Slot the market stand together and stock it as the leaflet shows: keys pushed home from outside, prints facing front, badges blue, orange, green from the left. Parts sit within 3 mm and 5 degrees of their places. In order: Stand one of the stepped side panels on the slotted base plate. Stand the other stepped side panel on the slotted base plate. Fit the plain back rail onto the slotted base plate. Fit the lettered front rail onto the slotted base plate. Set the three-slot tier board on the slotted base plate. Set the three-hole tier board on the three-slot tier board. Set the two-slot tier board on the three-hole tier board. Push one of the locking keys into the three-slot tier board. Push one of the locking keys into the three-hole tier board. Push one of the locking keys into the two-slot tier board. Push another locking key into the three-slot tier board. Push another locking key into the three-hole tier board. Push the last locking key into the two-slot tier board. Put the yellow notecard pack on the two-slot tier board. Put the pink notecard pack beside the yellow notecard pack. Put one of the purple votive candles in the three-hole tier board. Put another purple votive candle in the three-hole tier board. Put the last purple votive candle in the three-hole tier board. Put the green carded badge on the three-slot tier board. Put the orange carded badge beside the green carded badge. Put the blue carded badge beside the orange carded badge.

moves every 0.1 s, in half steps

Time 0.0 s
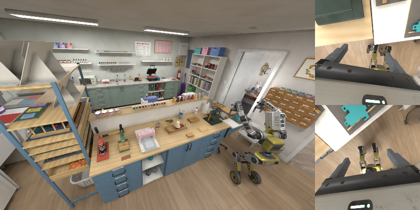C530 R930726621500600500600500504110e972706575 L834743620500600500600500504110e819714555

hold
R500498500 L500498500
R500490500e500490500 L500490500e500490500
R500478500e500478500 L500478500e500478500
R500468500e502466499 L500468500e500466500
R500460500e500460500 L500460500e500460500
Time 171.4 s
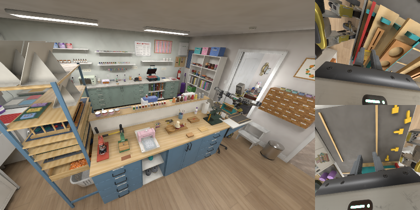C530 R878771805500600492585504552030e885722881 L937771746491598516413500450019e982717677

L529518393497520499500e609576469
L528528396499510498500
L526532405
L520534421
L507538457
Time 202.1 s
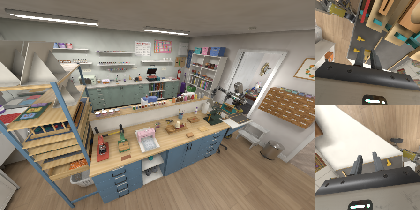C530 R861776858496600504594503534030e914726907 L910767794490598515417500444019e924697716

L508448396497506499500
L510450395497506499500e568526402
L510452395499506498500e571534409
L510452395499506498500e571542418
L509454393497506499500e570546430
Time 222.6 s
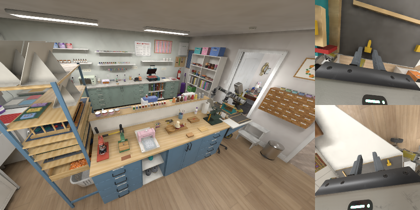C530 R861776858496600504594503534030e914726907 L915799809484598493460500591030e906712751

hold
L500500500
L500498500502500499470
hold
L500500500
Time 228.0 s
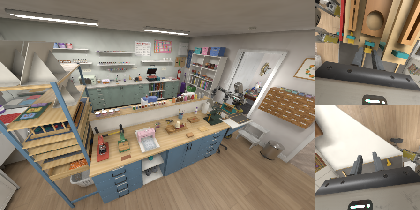C530 R861776858496600504594503534030e914726907 L901772780508598483409500460027e919697724

L496500511
L489502525503500501500
L489502525
L495500513501500502486
L499500503
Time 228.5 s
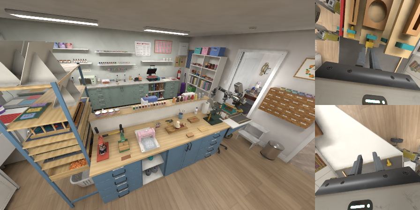C530 R861776858496600504594503534030e914726907 L899773784507598484409500460013e918698728

hold
L502500495
L506500489
L506500484
L506500484
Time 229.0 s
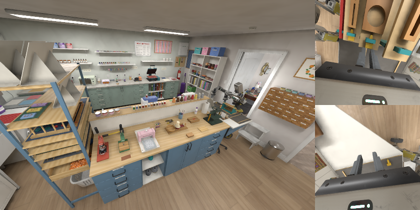C530 R861776858496600504594503534030e914726907 L900773782507599484409500460013e919697725

L506498489
hold
L501500502
L496500506
R513502490502498499500 L496484511
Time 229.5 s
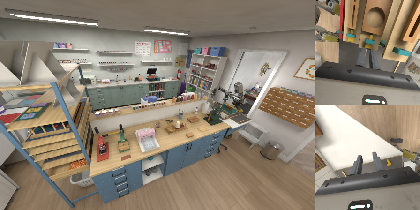C530 R862776858496600504594503534030e914726907 L900772782507599484409500460013e919697724

R533506476504496500500 L495458513
R553510461505494502500 L490438502498508501500e517480503
R570514450507492501500 L487432486496520502540e522480495
R581516440509490500500 L476444456495530502540e518492472
R584516439510488502500 L461468421494538501540e516508447
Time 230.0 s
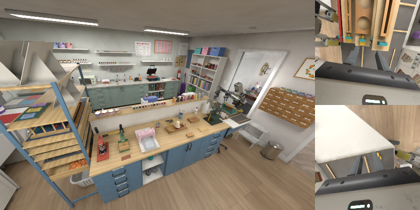C530 R879779845494599511591502541030e913725905 L896757776502598481403498476058e923694723

R579518441509488500500 L451482399492540501540
R572522446509490500500 L449486394493540503532
R550528465 L449486396493540503500
R521534488502498499500 L449488396493540503500e526524440
R503530501 L447486399491540504500e528522446
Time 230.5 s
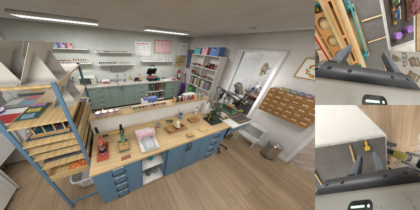C530 R892787836492598516588500547030e908723898 L882753748492597476401495514090e929700705

R499514503 L446484397491542504500e526524449
L448486396491542504500
L449486396493540503500
L448488398493540503500
L447492399491542504500
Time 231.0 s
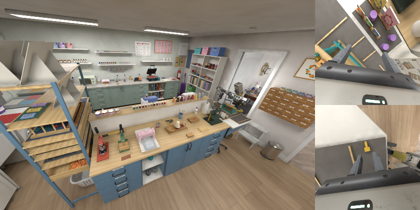C530 R892787836492598516588500547030e907724898 L868749720479595475414494551090e936708691

L448500398491542504500
L448510398491542504500e519526474
L447520401491542504500
L448526403491542504500
L452532407493540503500
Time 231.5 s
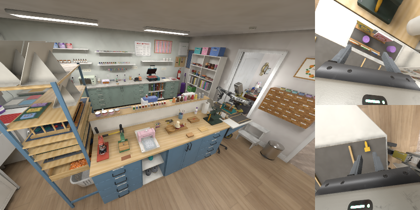C530 R892787836492598516588500547030e908724898 L854754692467592479440497580090e940716684

L456532415493536503500
L463528431495530504500
L471520449495522504500
L483512471496514502500
L491504491498506501500
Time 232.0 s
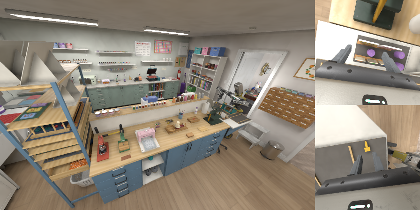C530 R892787836492598516588500547030e908724898 L846760678462591483459500591090e939722682

hold
hold
R500502500
R499516503
R498530505
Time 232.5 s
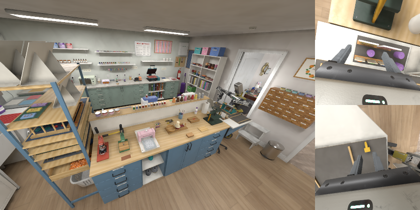C530 R892790837492598516588500547030e907725898 L846760678461591483459500591090e938722682

R496538506
R498538505e497512503
R498534505
R498528505
R499518503
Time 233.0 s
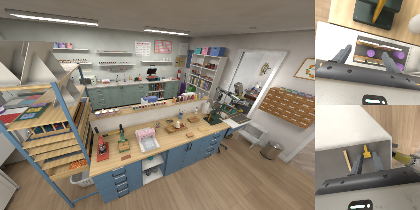C530 R891799838492598516588499547030e906729899 L846760678461591483459500591090e939722682

R498508501
hold
hold
R500500500500498500470
hold
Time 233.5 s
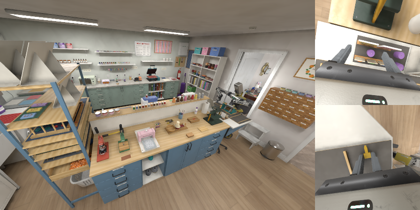C530 R891799838492598516588500547018e906730899 L846760678461591483458500591090e939722682

hold
hold
R500498500
R500486500
R500472500
R500470500
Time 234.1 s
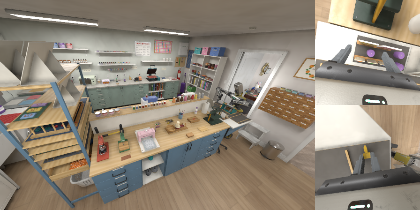C530 R891795838492598516588500547019e907728899 L846760678461591483458500591090e938722682

R500476500
R500486500
hold
R500500500
hold
R499500498500504500500
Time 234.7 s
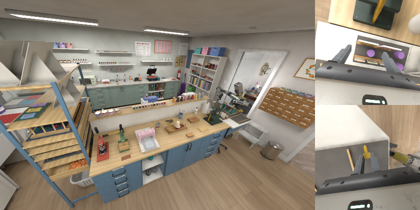C530 R891793838492598516588500547019e908727900 L846760678461591483458500591090e938722682

R499492487500522500500
R498484477500542500500
R497478469500554500500e483480466
R498476466500558500500e483478462
R499476463500560500500e484482463
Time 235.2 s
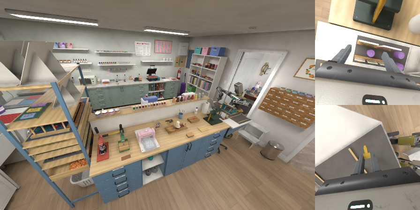C530 R890788831499598518600500505019e904723892 L846760678461591483458500591090e938722682

R497476464500560500500e486482464
R497476464500560500500e490482467
R497476464498560501500e493482468
R496476462498560501500
R496476462500560500500
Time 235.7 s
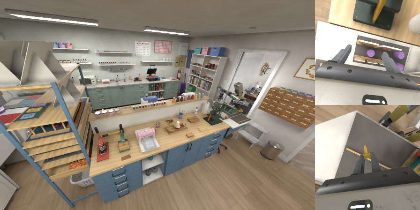C530 R890781821509599515587500450019e901719883 L846760678461591483458500591090e938722682

R498476461500560500500
R498476461500560500500
R496476462500560500500
R495476463500560500500
R496476462500562500500
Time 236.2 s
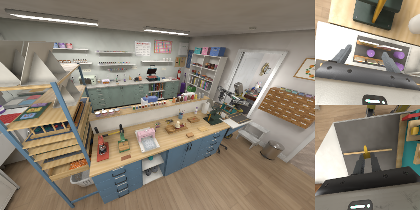C530 R889774810516598508545500411019e900715876 L846760678461591483458500591090e938722682

R496476462500562500500e505476476
R496476462500560500500
R496476462500560500500
R495478463500560500500
R494476461500560500500
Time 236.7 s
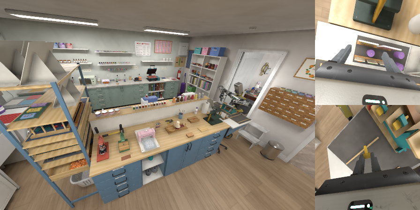C530 R887768800517598498489500401019e901709869 L846760678461591483458500591090e938722682

R494476461500560500500
R494476461500560500500
R495476463500560500500
R492476462498560501500
R494476461498560501500
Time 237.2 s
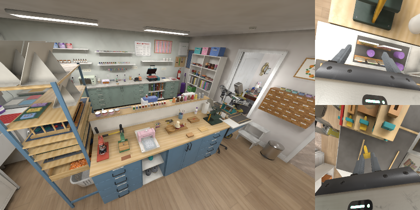C530 R886761789513598488437499422019e904703863 L846760678461591483458500591090e938722682

R492476462500562500500
R494478461500562500500e521470469
R495482463500556500500
R500502470500536500500
R505522476500516500500
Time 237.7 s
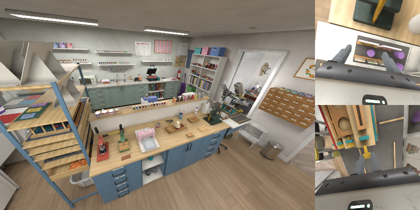C530 R885759780507598484409500458019e908697856 L846760678461591483458500591090e938722682

R505522487499506498500 L500500500
hold
R500500500
hold
hold
R501504497
